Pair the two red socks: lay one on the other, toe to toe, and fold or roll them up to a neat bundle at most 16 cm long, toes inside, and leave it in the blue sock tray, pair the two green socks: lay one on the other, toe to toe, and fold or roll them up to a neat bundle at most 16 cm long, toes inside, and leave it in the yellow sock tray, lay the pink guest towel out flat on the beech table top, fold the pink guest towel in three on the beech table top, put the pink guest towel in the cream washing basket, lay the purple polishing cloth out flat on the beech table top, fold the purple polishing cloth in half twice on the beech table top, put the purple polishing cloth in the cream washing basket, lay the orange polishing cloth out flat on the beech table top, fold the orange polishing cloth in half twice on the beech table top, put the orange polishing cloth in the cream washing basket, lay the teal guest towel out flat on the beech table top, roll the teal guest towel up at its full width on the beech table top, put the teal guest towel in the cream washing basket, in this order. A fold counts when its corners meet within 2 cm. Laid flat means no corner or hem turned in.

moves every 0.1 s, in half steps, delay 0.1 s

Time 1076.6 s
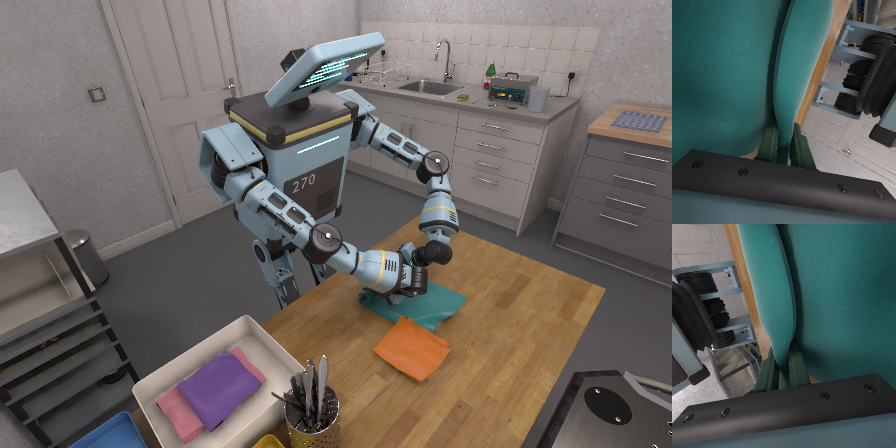C532 R518716480435559548548580465013e486648459 L543717513435559548452419535015e581636547

hold
hold
hold
R499500502500500500506 L499500502500500500504
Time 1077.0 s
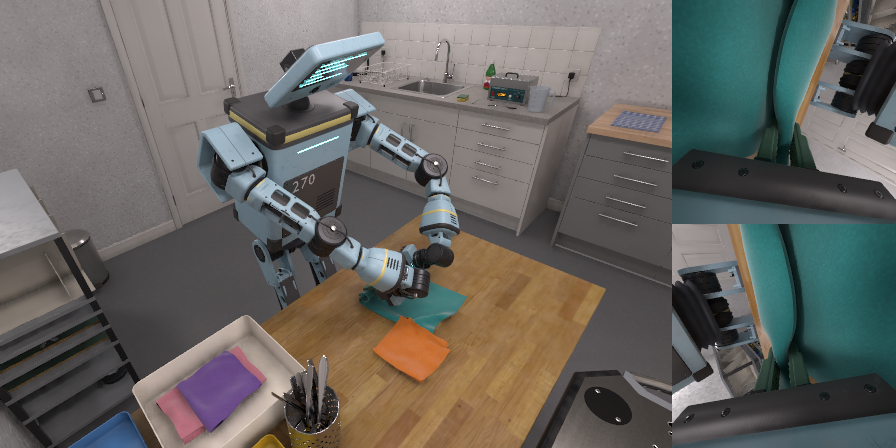C532 R519716480434558549547582466013e488647463 L543717513434557549454418533015e580637546

R497498501498500499512 L499498502498500499509
R497498501494500494500 L497496501494500494500
R497498501491500488505 L497496501491500488506
R496498502488500481500e460502429 L499498502488500481500
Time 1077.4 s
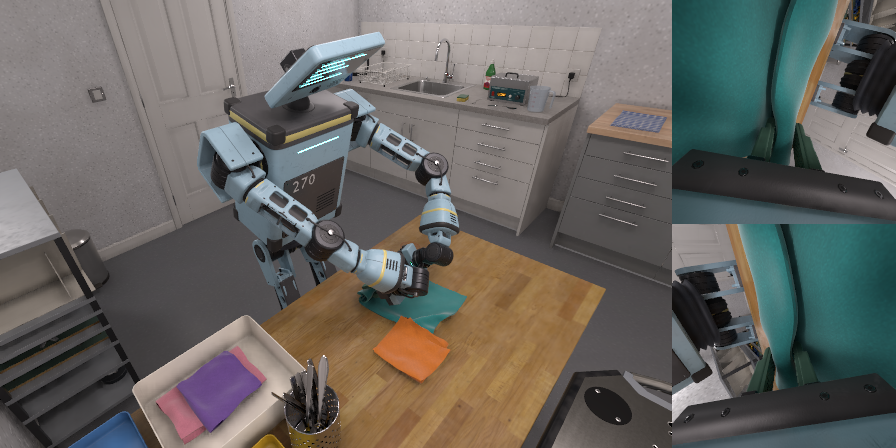C532 R518716480435560547548580464025e485648458 L542717513435559548452419535024e582636547

R497498501483500477505 L499500502483500477504
R500500500480500475500 L500500500481500473500
R503502499479500472505 L501502498479500472506e522462517
R504502498480500470500 L505502496478500471500
